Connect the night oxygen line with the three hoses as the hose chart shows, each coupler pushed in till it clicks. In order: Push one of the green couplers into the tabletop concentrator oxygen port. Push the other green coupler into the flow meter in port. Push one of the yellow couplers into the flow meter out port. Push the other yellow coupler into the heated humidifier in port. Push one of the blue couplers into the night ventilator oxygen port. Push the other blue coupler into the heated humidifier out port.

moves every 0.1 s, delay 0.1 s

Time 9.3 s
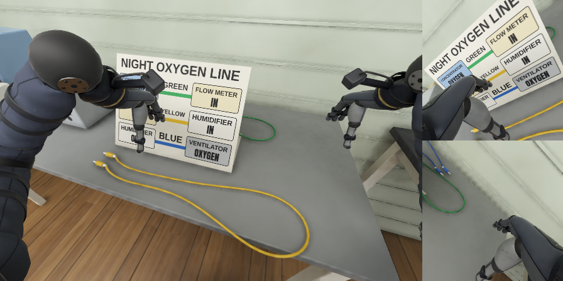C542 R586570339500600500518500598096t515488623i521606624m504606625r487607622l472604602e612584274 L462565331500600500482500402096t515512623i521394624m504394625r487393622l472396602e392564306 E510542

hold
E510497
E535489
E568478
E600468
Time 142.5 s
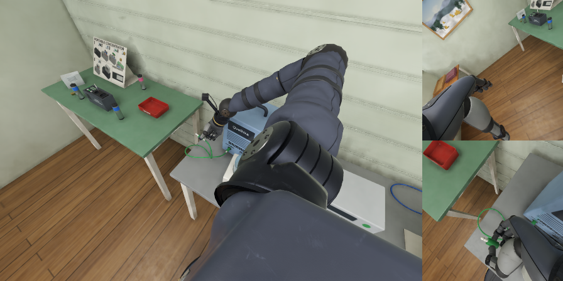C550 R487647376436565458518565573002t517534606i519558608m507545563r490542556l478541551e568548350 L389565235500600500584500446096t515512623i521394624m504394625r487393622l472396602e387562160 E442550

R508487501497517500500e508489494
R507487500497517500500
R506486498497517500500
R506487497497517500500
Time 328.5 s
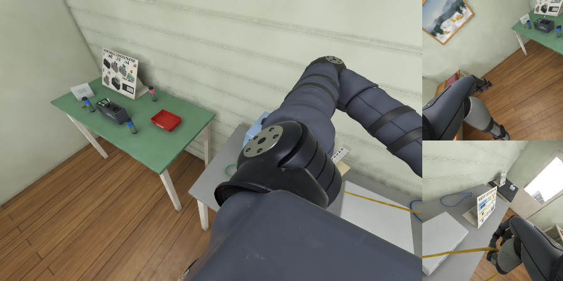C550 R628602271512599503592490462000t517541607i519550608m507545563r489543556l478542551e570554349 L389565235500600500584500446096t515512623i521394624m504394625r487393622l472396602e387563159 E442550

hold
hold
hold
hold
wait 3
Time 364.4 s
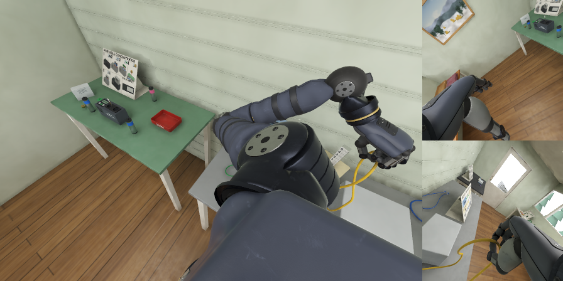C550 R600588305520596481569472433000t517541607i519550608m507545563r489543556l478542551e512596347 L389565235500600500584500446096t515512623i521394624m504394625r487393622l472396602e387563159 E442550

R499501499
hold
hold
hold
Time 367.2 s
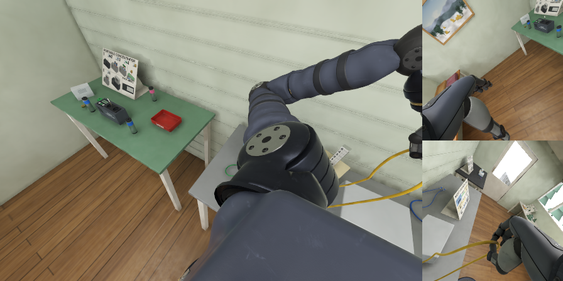C550 R603567291511599489569485429000t517541607i519550608m507545563r489543556l478542551e540576357 L389565235500600500584500446096t515512623i521394624m504394625r487393622l472396602e387563159 E442550

R501496497501500501500
hold
hold
hold
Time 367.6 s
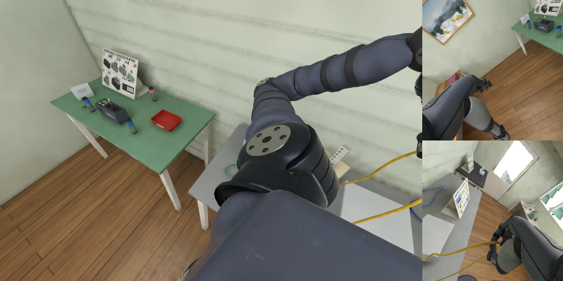C550 R603565290509599490569486429000t517541607i519550608m507545563r489543556l478542551e543573357 L389565235500600500584500446096t515512623i521394624m504394625r487393622l472396602e387563159 E442550

hold
hold
hold
hold
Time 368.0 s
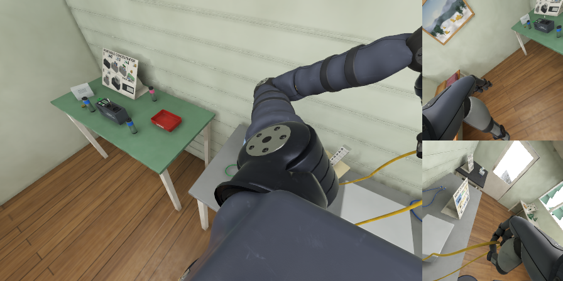C550 R603565290509599490569486429000t517541607i519550608m507545563r489543556l478542551e543573357 L389565235500600500584500446096t515512623i521394624m504394625r487393622l472396602e387563159 E442550

hold
hold
hold
hold
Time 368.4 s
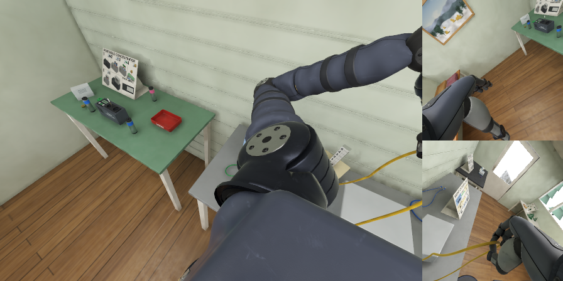C550 R603565290509599490569486429000t517541607i519550608m507545563r489543556l478542551e543573357 L389565235500600500584500446096t515512623i521394624m504394625r487393622l472396602e387563159 E442550

hold
hold
hold
hold
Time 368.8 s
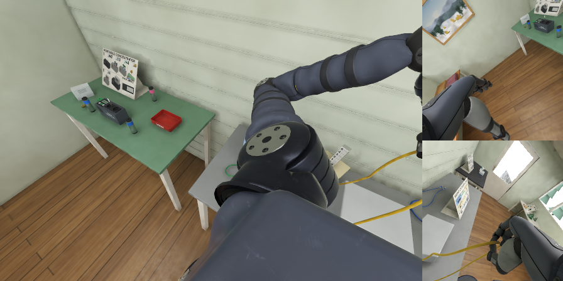C550 R603565290509599490569486429000t517541607i519550608m507545563r489543556l478542551e543573357 L389565235500600500584500446096t515512623i521394624m504394625r487393622l472396602e387563159 E442550

hold
hold
hold
hold
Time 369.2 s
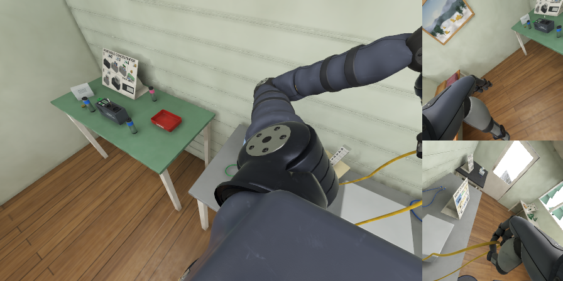C550 R603565290509599490569486429000t517541607i519550608m507545563r489543556l478542551e543573357 L389565235500600500584500446096t515512623i521394624m504394625r487393622l472396602e387563159 E442550

hold
hold
hold
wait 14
R502506498499501500500
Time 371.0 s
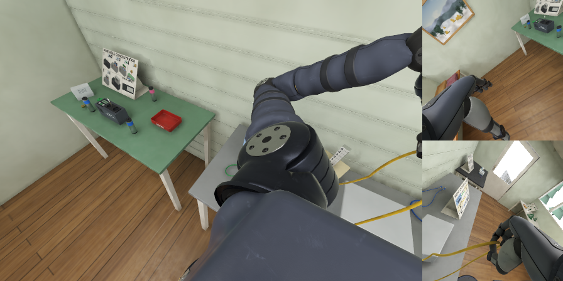C550 R603565290509599490569486429000t517541607i519550608m507545563r489543556l478542551e543573357 L389565235500600500584500446096t515512623i521394624m504394625r487393622l472396602e387563159 E442550

R504512495499501499500
R506518493499501499500
R507522493499501499500
R507524493498501498500
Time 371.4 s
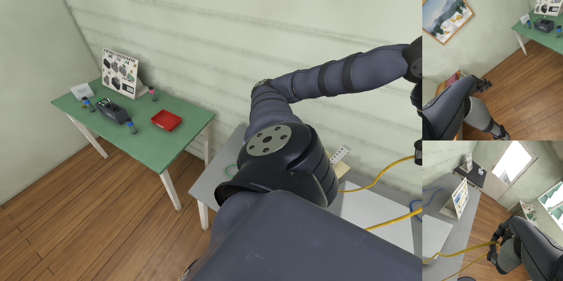C550 R605570288510599489568485428000t517541607i519550608m507545563r489543556l478542551e541574357 L389565235500600500584500446096t515512623i521394624m504394625r487393622l472396602e387563159 E442550

R506525494498501498500
R506525494498501498500e489510498
R507525495499501498500
R507524495499501498500
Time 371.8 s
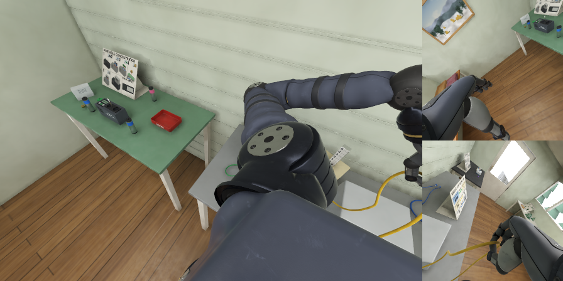C550 R608581285512598486566482427000t517541607i519550608m507545563r489543556l478542551e536577357 L389565235500600500584500446096t515512623i521394624m504394625r487393622l472396602e387563159 E442550

R506525496498502499500
R506525497498502499500
R506525499
R505525499499502499500e492507497
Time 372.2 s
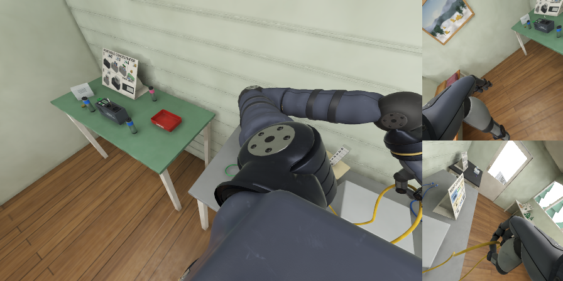C550 R610592283514598484564479426000t517541607i519550608m507545563r489543556l478541551e532579357 L389565235500600500584500446096t515512623i521394624m504394625r487393622l472396602e387563160 E442550

R505525498
R505525498499502499500
R504526498
R504526498500501499500
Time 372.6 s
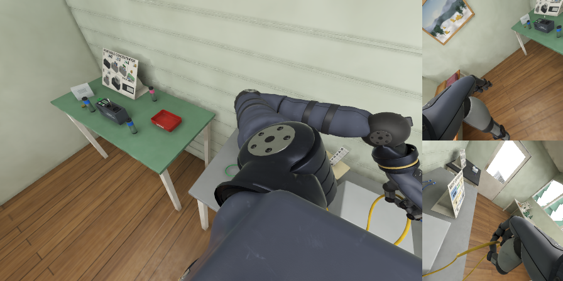C550 R613603282514597482562477425000t517541607i519550608m507545563r489543556l478542551e529582356 L389565235500600500584500446096t515512623i521394624m504394625r487393622l472396602e387563159 E442550

R504526497499502499500
R504526497e498506497
R505525498499502499500
R505525498
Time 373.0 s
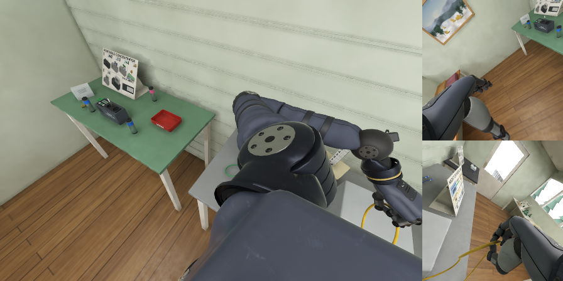C550 R615615281515597481560476424000t517541607i519550608m507545563r489543556l478541551e528583355 L389565235500600500584500446096t515512623i521394624m504394625r487393622l472396602e387563159 E442550

R505525497500501500500
R505525497500501500500
R504524497500501500500
R503520498500501500500
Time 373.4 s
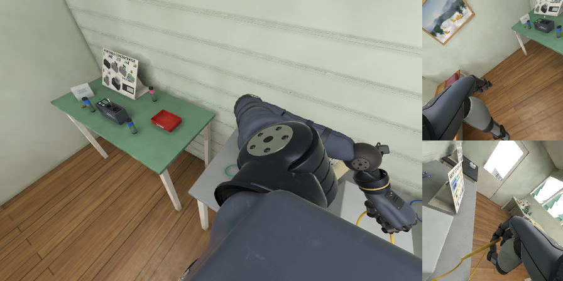C550 R617627280515597480558476423000t517541607i519550608m507545563r489543556l478541551e530585354 L389566235500600500584500446096t515512623i521394624m504394625r487393622l472396602e387563159 E442550

R502514499
R504509505501499499500e512478509
R505508506502499499500e533440519
R502513496500501500500e549430513
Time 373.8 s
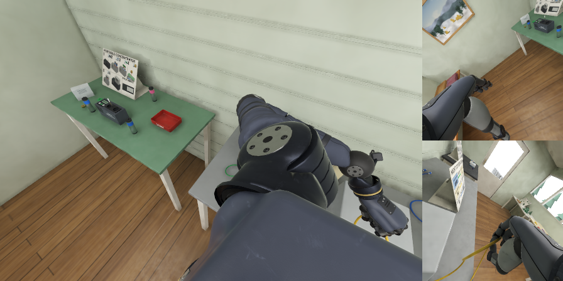C550 R618633280515597480558475422000t517541607i519550608m507545563r489543556l478542551e533582356 L389566235500600500584500446096t515512623i521394624m504394625r487393622l472396602e387563159 E442550

R502521490498502501500e546454500
R504523493499502501500e536476493
R503517497
R501512499
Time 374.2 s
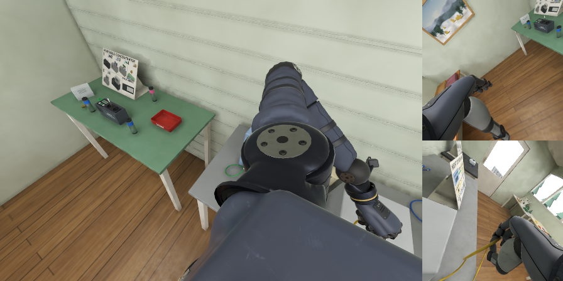C550 R620641279514597480557476421000t517541607i519550608m507545563r489543556l478542551e551561357 L389566235500600500584500446096t515512623i521394624m504394625r487393622l472396602e387563159 E442550

R500507499
R500503499500500499500e506498498
hold
hold
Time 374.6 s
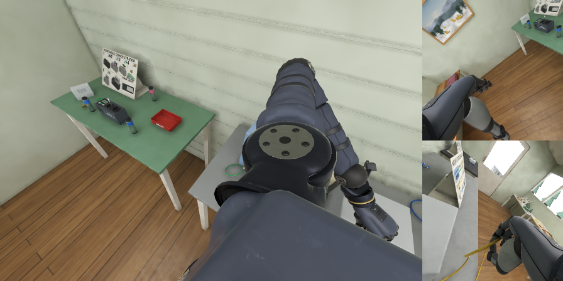C550 R620644278515597480556475421000t517541607i519550608m507545563r489543556l478541551e557558356 L389565235500600500584500446096t515512623i521394624m504394625r487393622l472396602e387563159 E442550

hold
hold
hold
hold
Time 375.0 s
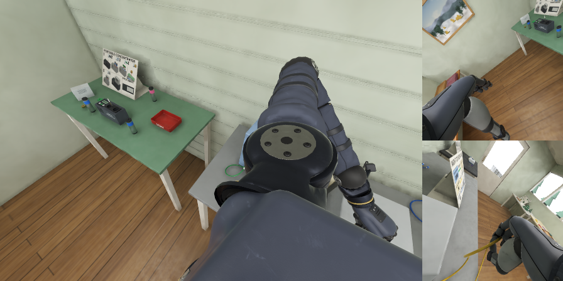C550 R620645278514597480556476421000t517541607i519550608m507545563r489543556l478542551e558557355 L389566235500600500584500446096t515512623i521394624m504394625r487393622l472396602e387563159 E442550

hold
B497500500
B488500500
B474500500
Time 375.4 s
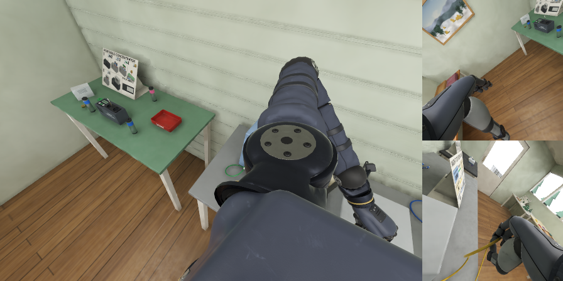C550 R620645278514597480556475421000t517541607i519550608m507545563r489543556l478542551e558557355 L389566235500600500584500446096t515512623i521394624m504394625r487393622l472396602e387563159 E442550

B461500500
B450500501
B443500501
B441500501
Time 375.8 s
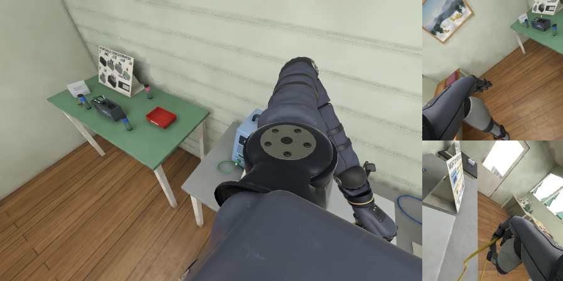C550 R621645278515597480556475421000t517541607i519550608m507545563r489543556l478541551e559557355 L389566235501600500584499446096t515512623i521394624m504394625r487393622l472396602e388563159 E442550

B442500500
B447500500
B456500500
B468500501
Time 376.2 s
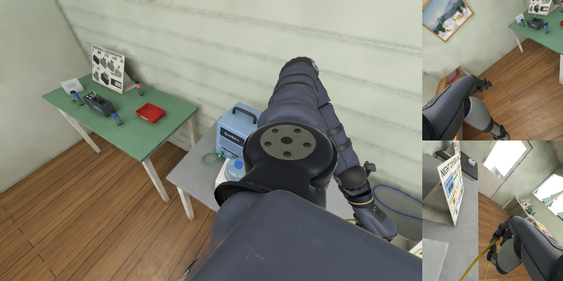C550 R620645278514597480556476421000t517541607i519550608m507545563r489543556l478541551e557557356 L389565235500600500584500446096t515512623i521394624m504394625r487393622l472396602e386563160 E442550

B482500500
hold
hold
hold
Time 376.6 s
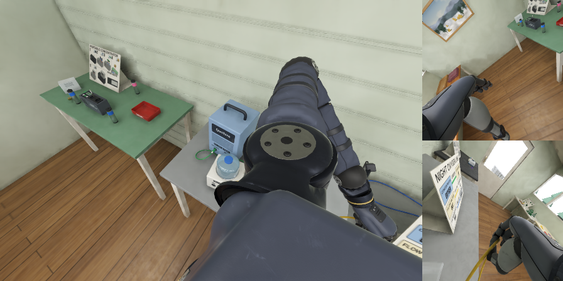C550 R619645278514597481556476421000t517541607i519550608m507545563r489543556l478542551e556557356 L389565235499600500584501446096t515512623i521394624m504394625r487393622l472396602e385563160 E442550

hold
hold
hold
hold
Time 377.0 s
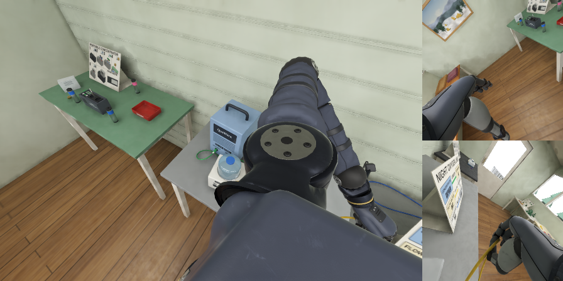C550 R620645278515597480556475421000t517541607i519550608m507545563r489543556l478541551e559557355 L389566235500600500584500446096t515512623i521394624m504394625r487393622l472396602e388563159 E442550

hold
hold
hold
hold
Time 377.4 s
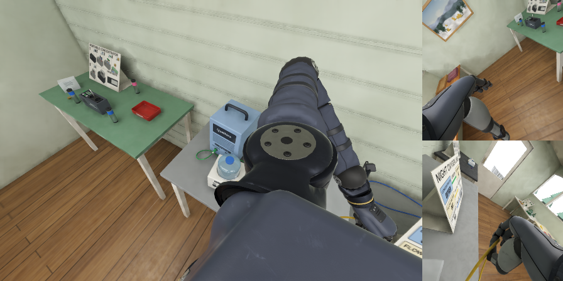C550 R620645278514597480556475421000t517541607i519550608m507545563r489543556l478541551e558557355 L389566235500600500584500446096t515512623i521394624m504394625r487393622l472396602e387563159 E442550

hold
R501501499 L501501499
R500506500e500506500 L500506500e500506500
R499513500e499514500 L499513501e500513501
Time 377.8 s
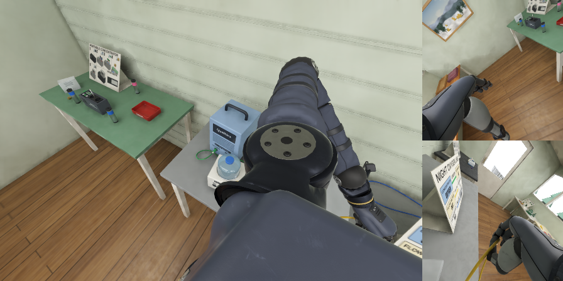C550 R620645278514597480556476421000t517541607i519550608m507545563r489543556l478541551e558557355 L389566235500600500584500446096t515512623i521394624m504394625r487393622l472396602e387563159 E442550

R499519500e500519500 L499520501e500519500
R500524500e504518498 L500524500e501523498
R501526500e506518498 L501525499e501524498
R500525499e504519498 L501523499e501523499
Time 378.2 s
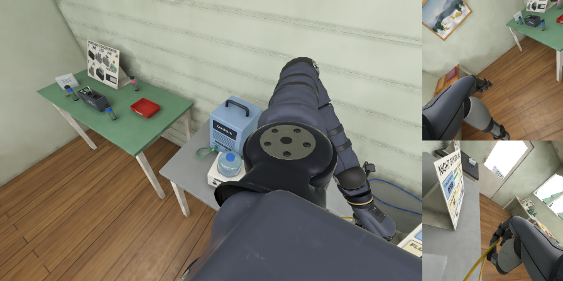C550 R620646278515597480556475421000t517541607i519550608m507545563r489543556l478542551e559557355 L389567235500600500584500446096t515512623i521394624m504394625r487393622l472396602e387563159 E442550

R500523499e502520499 L500523500e500522499
R500521500e500521500 L499522500e500522500
R500521500e499521500 L499521500e500522500
R499522500e499521500 L500521500e500522501
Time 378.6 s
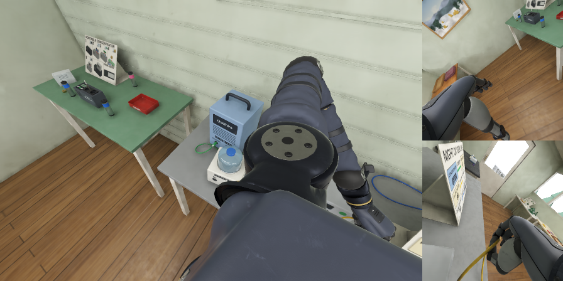C550 R620646278514597480556476421000t517541607i519550608m507545563r489543556l478541551e560556355 L389567235500600500584500446096t515512623i521394624m504394625r487393622l472396602e387564158 E442550

R500522500e500521500 L500521500e500522500
R500522500e500521500 L500521500e500521500
R500520500e499522501 L500520500e500520501
R500515500e497519502 L500515500e499518503
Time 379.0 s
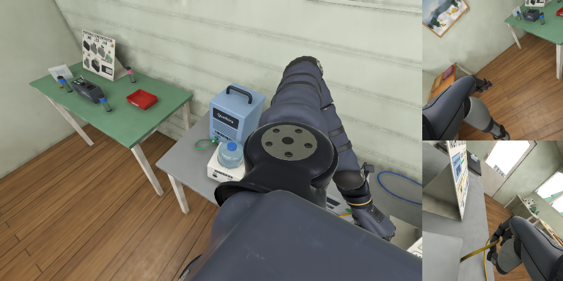C550 R620647278514597480556476421000t517541607i519550608m507545563r489543556l478541551e560556355 L389567235500600500584500446096t515512623i521394624m504394625r487393622l472396602e387564158 E442550

R500508500e496514502 L500508500e499511503
Re494509502
R500500500
hold
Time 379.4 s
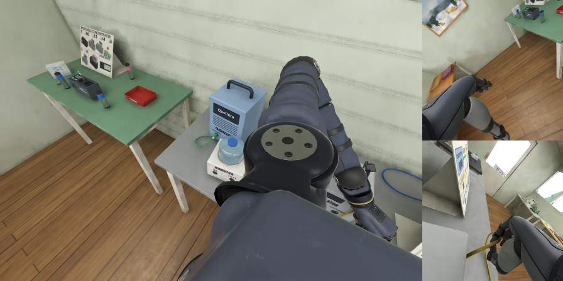C550 R620645278514597480556476421000t517541607i519550608m507545563r489543556l478541551e558557355 L389565235500600500584500446096t515512623i521394624m504394625r487393622l472396602e387563159 E442550

hold
hold
hold
hold
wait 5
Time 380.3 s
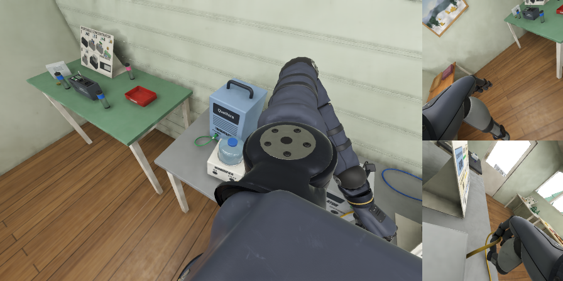C550 R620645278514597480556476421000t517541607i519550608m507545563r489543556l478542551e558557355 L389566235500600500584500446096t515512623i521394624m504394625r487393622l472396602e387563159 E442550

hold
hold
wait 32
B493500500
B479500500
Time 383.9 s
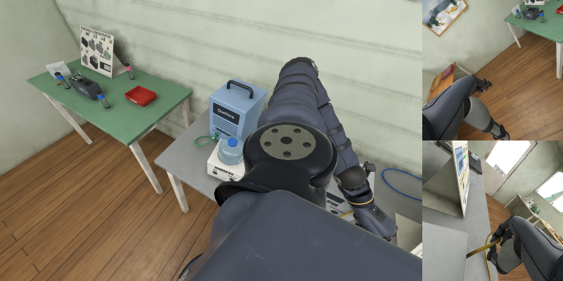C550 R620645278514597480556476421000t517541607i519550608m507545563r489543556l478541551e558557355 L389566235500600500584500446096t515512623i521394624m504394625r487393622l472396602e387563159 E442550

L503499498 B464500500
B453500500
B446500501
B444500501
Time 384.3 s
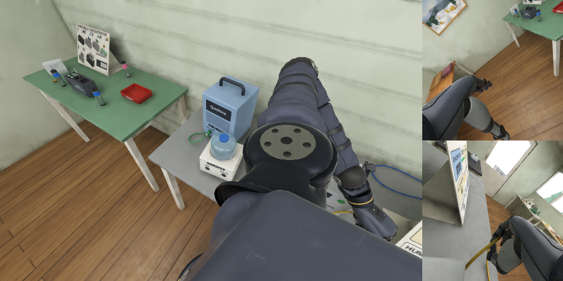C550 R620645278515597480556475421000t517541607i519550608m507545563r489543556l478541551e558557355 L389566235500600500584500446096t515512623i521394624m504394625r487393622l472396602e388563159 E442550

B447500501
B455500500
B466500500
B481500500
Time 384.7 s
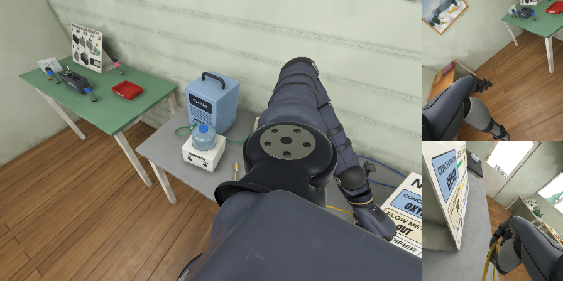C550 R620645278514597480556476421000t517541607i519550608m507545563r489543556l478542551e559557355 L389566235500600500584500446096t515512623i521394624m504394625r487393622l472396602e388563159 E442550

hold
hold
hold
hold
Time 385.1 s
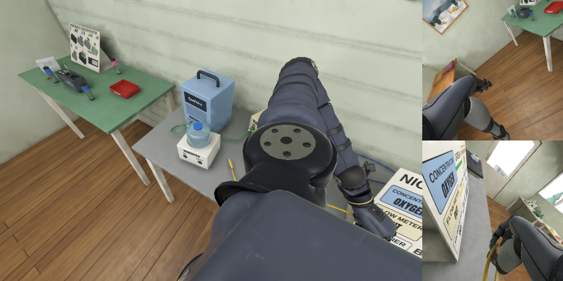C550 R620645278514597480556476421000t517541607i519550608m507545563r489543556l478541551e558557355 L389566235500600500584500446096t515512623i521394624m504394625r487393622l472396602e387563159 E442550

hold
hold
hold
hold
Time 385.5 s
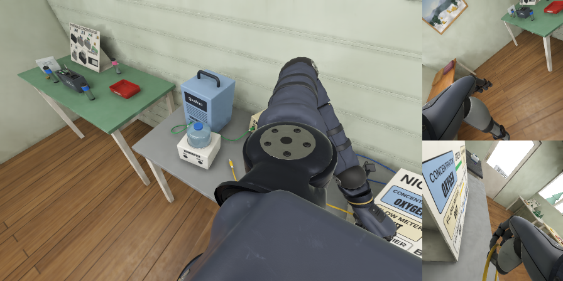C550 R620645278514597480556476421000t517541607i519550608m507545563r489543556l478541551e557557356 L389566235500600500584500446096t515512623i521394624m504394625r487393622l472396602e386563160 E442550

hold
hold
hold
hold
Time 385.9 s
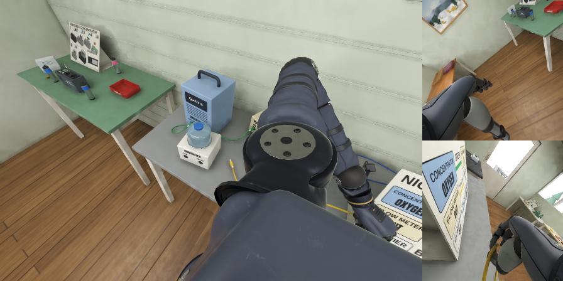C550 R620645278514597480556475421000t517541607i519550608m507545563r489543556l478541551e558557355 L389566235500600500584500446096t515512623i521394624m504394625r487393622l472396602e387563159 E442550

hold
hold
hold
hold
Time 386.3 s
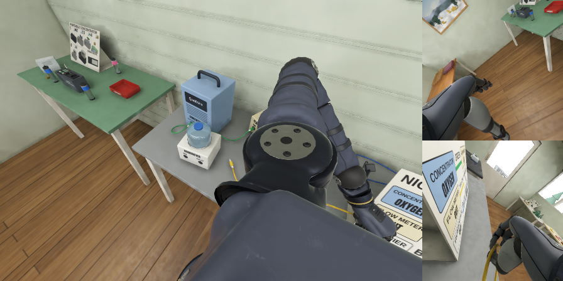C550 R620645278514597480556475421000t517541607i519550608m507545563r489543556l478541551e558557355 L389566235500600500584500446096t515512623i521394624m504394625r487393622l472396602e387563159 E442550

hold
hold
hold
hold
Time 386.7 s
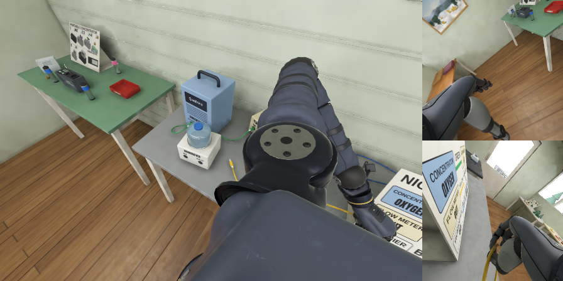C550 R620645278514597480556476421000t517541607i519550608m507545563r489543556l478541551e558557355 L389566235500600500584500446096t515512623i521394624m504394625r487393622l472396602e387563159 E442550

hold
hold
hold
hold
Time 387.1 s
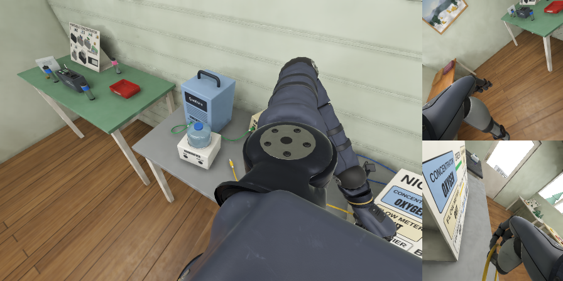C550 R620645278514597480556475421000t517541607i519550608m507545563r489543556l478541551e558557355 L389566235500600500584500446096t515512623i521394624m504394625r487393622l472396602e387563159 E442550

hold
hold
hold
hold
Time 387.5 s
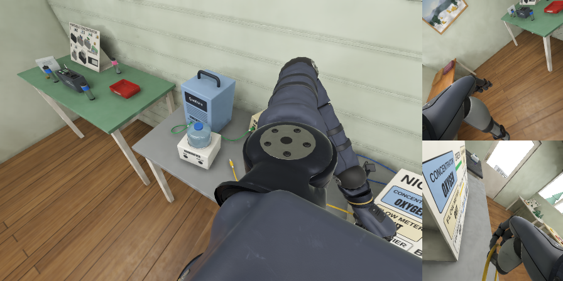C550 R620645278514597480556475421000t517541607i519550608m507545563r489543556l478541551e558557355 L389566235500600500584500446096t515512623i521394624m504394625r487393622l472396602e387563159 E442550

hold
hold
hold
hold
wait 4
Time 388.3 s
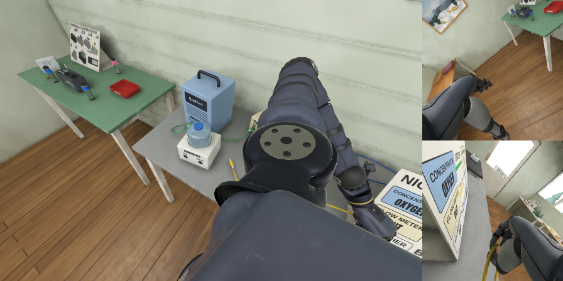C550 R620645278514597480556476421000t517541607i519550608m507545563r489543556l478541551e558557355 L389566235500600500584500446096t515512623i521394624m504394625r487393622l472396602e387563159 E442550

hold
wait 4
R500503500e500503500 L500503500e500503500
R500510500e500510500 L500510500e500510500
R500518500e501517500 L500518500e500518500
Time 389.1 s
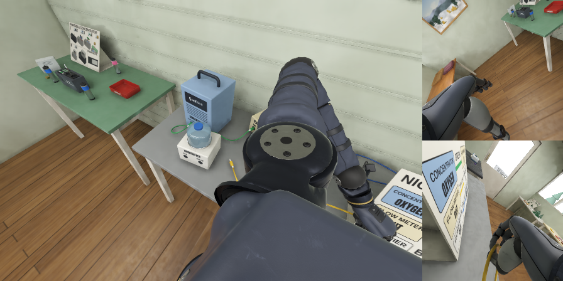C550 R620645278514597480556476421000t517541607i519550608m507545563r489543556l478541551e558557355 L389566235500600500584500446096t515512623i521394624m504394625r487393622l472396602e387563159 E442550

R500524500e504520499 L500524500e501523499
R500528499e507519497 L500528500e502525497
R500526499e504520498 L500525499e501524498
R500523499e501521500 L500522499e500523500
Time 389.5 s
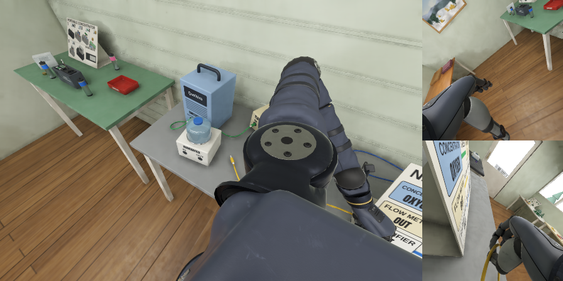C550 R620646278514597480556476421000t517541607i519550608m507545563r489543556l478541551e559557355 L389567235500600500584500446096t515512623i521394624m504394625r487393622l472396602e387564158 E442550

R500522500e500521500 L500521500e500522501
R499521500e500521500 L500521500e500521501
R500517500e498520501 L500516500e499518503
L500508500
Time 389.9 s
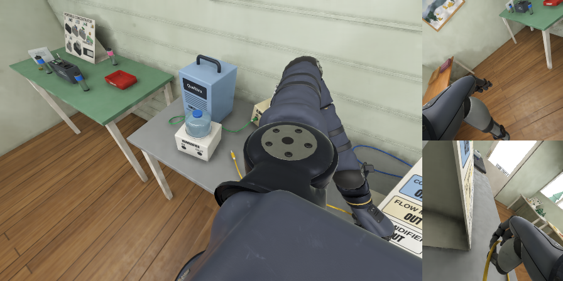C550 R620646278514597480556476421000t517541607i519550608m507545563r489543556l478541551e560556355 L389567235500600500584500446096t515512623i521394624m504394625r487393622l472396602e387564158 E442550

R500502500e497506501 Le499503502
Re494506502
hold
hold
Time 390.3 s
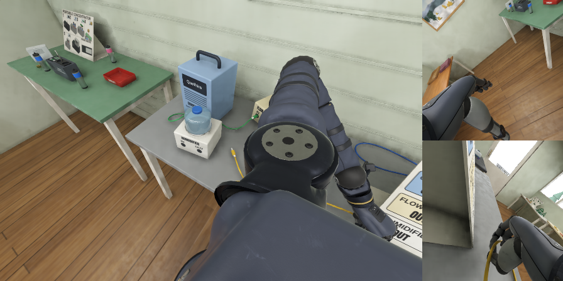C550 R620645278514597480556476421000t517541607i519550608m507545563r489543556l478541551e558557355 L389566235500600500584500446096t515512623i521394624m504394625r487393622l472396602e387563159 E442550

hold
hold
hold
hold
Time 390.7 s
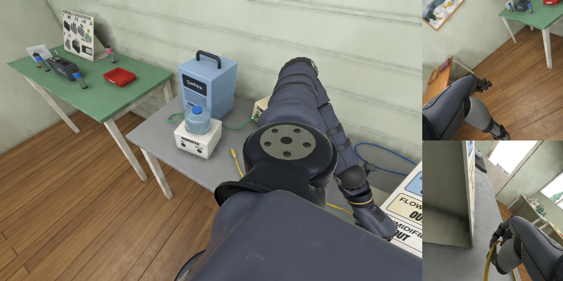C550 R620645278514597480556476421000t517541607i519550608m507545563r489543556l478541551e557557355 L389566235500600500584500446096t515512623i521394624m504394625r487393622l472396602e387563159 E442550

hold
hold
hold
hold
